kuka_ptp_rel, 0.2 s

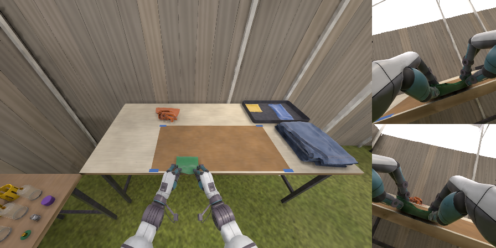R joints -17 12 -15 112 5 10 12, 481 -63 839, 75 39 -53, 57 0 82, 0, tips 20 46 154, 30 63 155, 6 66 153. L joints -17 9 -15 112 -5 9 19, 482 45 839, 76 -38 -53, -57 0 -82, 0, tips 21 -48 153, 30 -67 155, 6 -69 154. Torso joints 564. Base. Head 0 42. Camera 118 0 1551, 74 0 -67, 0 -100 0

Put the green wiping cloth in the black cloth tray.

R: PTP_REL {A1 0.16, A2 0.05, A3 0.19, A4 1.69, A5 0.16, A6 -2.18, A7 0.11}
R: GRIP(0.3)
L: PTP_REL {A1 0.29, A2 0.22, A3 -0.11, A4 1.50, A5 0.40, A6 -1.93, A7 0.38}
